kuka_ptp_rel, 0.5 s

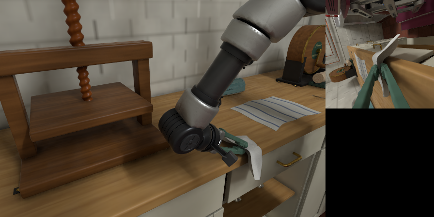R joints 39 64 6 83 -38 88 -107, 299 -362 27, -86 -7 -50, 50 4 -87, 2. Torso joints 272. Camera 740 -28 372, -45 -80 -39, -87 50 -2

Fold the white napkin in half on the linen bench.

GRIP(4.7)
